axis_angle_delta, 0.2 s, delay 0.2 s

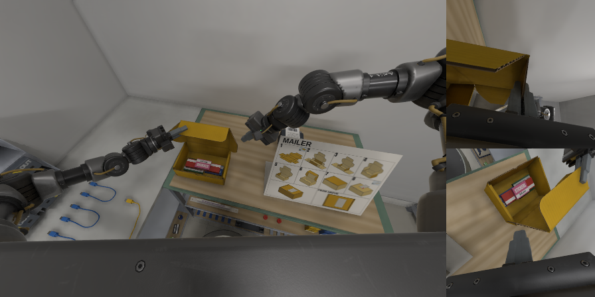R 495 -94 259, 24 50 -83, 44 71 55, 0. L 562 154 244, 52 -85 5, -7 2 100, 2. Base. Head -1 54. Camera 122 -1 714, 58 -1 -81, -2 -100 0

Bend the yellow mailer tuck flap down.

right position: 0.1 0.0 0.0
left position: 0.1 0.0 0.6; rotation: 0.22 0.98 0.01 9.4; gripper: 0.0
base: 0.0 0.0 0.0
